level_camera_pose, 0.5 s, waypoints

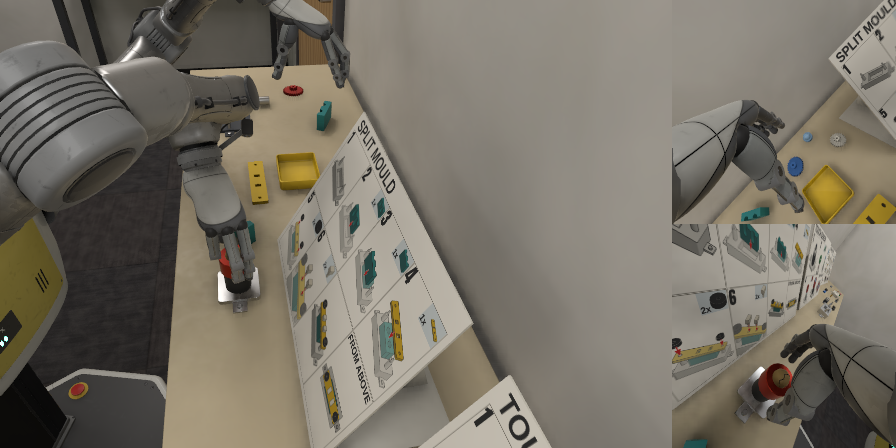R -145 543 536, 0 100 -1, 43 -1 -90, 79, tips 11 4 134, 26 98 136, 6 99 135, -11 43 71. L -38 380 851, 0 100 0, -100 0 8, 104, tips 9 10 133, 25 -112 135, 7 -113 135, -11 -113 131. Camera 625, 3 66 75, 100 -4 0
R464636384500600499543499410079t500500500i500500500m500500500r500500500 L490595463500600500400500508104t500500500i500500500m500500500r500500500

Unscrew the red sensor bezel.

R464638384500600499543499410078t501502500m500499500
